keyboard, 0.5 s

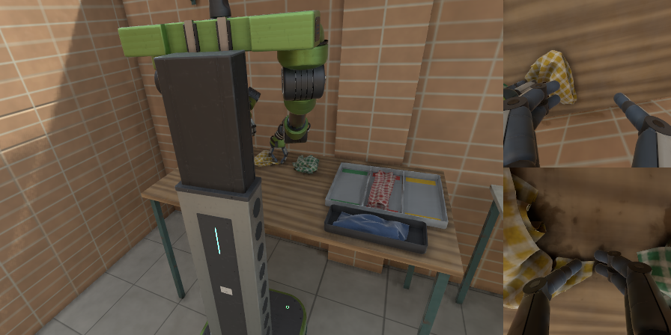R 100 754 1489, 2 100 0, 96 -2 -26, 18, tips 0 -16 144, 12 19 147, -12 19 147. L -80 599 1573, 0 100 0, -73 0 68, 79, tips 0 49 146, 12 -47 147, -12 -47 147. Base. Camera 771, -4 47 88, 100 8 0

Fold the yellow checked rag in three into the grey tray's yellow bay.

R> x8 thumb 0 7 -2 index 0 -3 0 middle 0 -6 -2
